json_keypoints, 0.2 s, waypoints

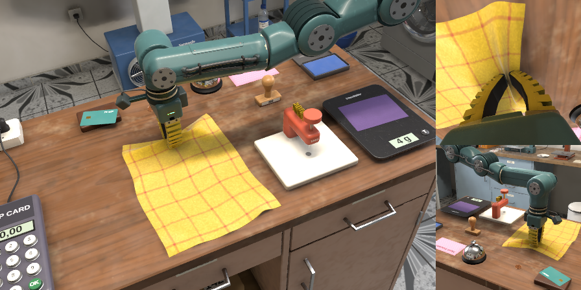R 565 -126 10, 0 0 -100, 3 -100 0, 8. Base. Camera 712 597 673, -24 -69 -69, -92 39 -7
{"arm": {"points": [565.6, -126.6, 129.8, 564.9, -112.4, 9.8, 565.8, -140.1, 9.7]}, "base": [0.0, 0.0, 0.000]}

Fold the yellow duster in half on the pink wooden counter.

{"arm": {"points": [565.7, -124.1, 129.8, 565.0, -113.5, 9.8, 565.8, -134.5, 9.8]}, "base": [0.0, 0.4, 0.000]}
